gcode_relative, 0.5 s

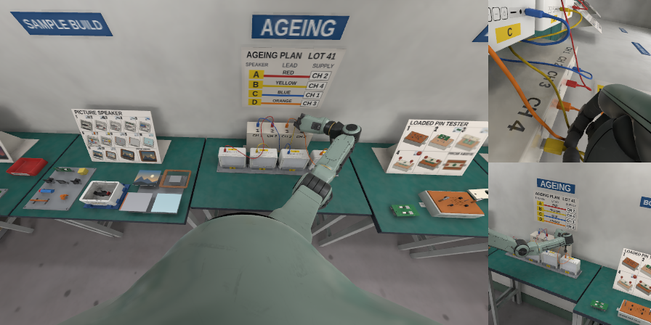R 788 -326 988, 91 1 -42, 4 99 10, 0, tips 21 47 128, 26 62 130, 8 54 76, -13 52 68. Base. Camera 101 -1 1575, 58 -1 -81, -2 -100 0

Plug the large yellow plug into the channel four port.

G91 G1 X0.3 Y-1.3 Z-8.5
M100 (thumb) 0.7 1.2 -1.0
M100 (index) 1.1 -0.8 -1.3
